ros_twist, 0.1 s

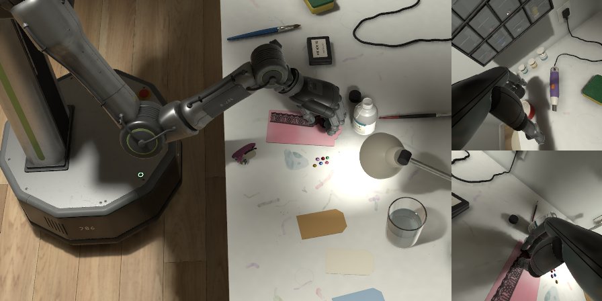R 699 -349 19, 2 0 -100, 100 -7 2, 20, tips 18 37 147, 25 75 149, 5 75 149, -15 77 145, -33 79 130. L 729 266 203, 0 0 -100, -100 0 0, 114, tips 18 13 147, 25 -124 148, 5 -125 149, -15 -125 145, -33 -123 122. Camera 537 -1415 1488, -4 56 -83, 100 -3 -6

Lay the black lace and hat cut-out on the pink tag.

right_twist: {linear: {x: 0.019, y: -0.001, z: 0.001}, angular: {x: 0.00, y: 0.00, z: 0.00}}
right_gripper: {position: 0.034}
right_thumb: {thumb_x: 0.000, thumb_y: -0.014, thumb_z: 0.001}
right_index: {index_x: 0.006, index_y: -0.031, index_z: 0.000}
right_middle: {middle_x: -0.002, middle_y: 0.012, middle_z: 0.000}
right_ring: {ring_x: 0.000, ring_y: 0.000, ring_z: 0.000}
right_little: {little_x: 0.000, little_y: 0.000, little_z: 0.000}
left_twist: {linear: {x: 0.000, y: 0.000, z: 0.000}, angular: {x: 0.00, y: 0.00, z: 0.00}}
left_gripper: {position: 0.114}
left_thumb: {thumb_x: 0.000, thumb_y: 0.000, thumb_z: 0.000}
left_index: {index_x: 0.000, index_y: 0.000, index_z: 0.000}
left_middle: {middle_x: 0.000, middle_y: 0.000, middle_z: 0.000}
left_ring: {ring_x: 0.000, ring_y: 0.000, ring_z: 0.000}
left_little: {little_x: 0.000, little_y: 0.000, little_z: 0.000}
